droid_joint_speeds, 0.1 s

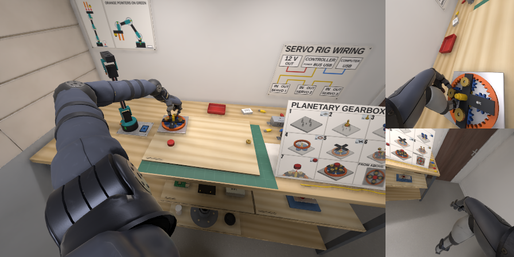R joints 38 123 -29 123 108 -52 18, 389 -434 268, 0 0 -100, 100 0 0, 96, tips 15 -12 123, 21 106 124, 4 106 125, -13 107 122, -28 104 102. L joints 14 94 -33 74 107 -36 -27, 460 687 54, -1 16 -99, -100 0 1, 16, tips 15 -25 124, 15 -69 126, 6 -43 74, -10 -41 66, -22 -39 60. Torso joints 584. Base. Head 52 40. Camera 103 67 545, 47 60 -64, 79 -62 0

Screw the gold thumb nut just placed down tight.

[-0.02, -0.01, 0.01, 0.00, -0.01, 0.00, 0.01, 0.00, 0.000, 0.000, 0.000, 0.000, 0.000, 0.000, 0.000, 0.000, 0.000, 0.000, 0.000, 0.000, 0.000, 0.000, 0.000, 0.01, -0.02, 0.01, -0.01, -0.03, -0.02, 0.01, 0.84, 0.000, 0.000, 0.000, 0.000, 0.000, 0.000, 0.000, 0.000, 0.000, 0.000, 0.000, 0.000, 0.000, 0.000, 0.000, 0.000, 0.000, 0.000, 0.00, 0.00, 0.00]
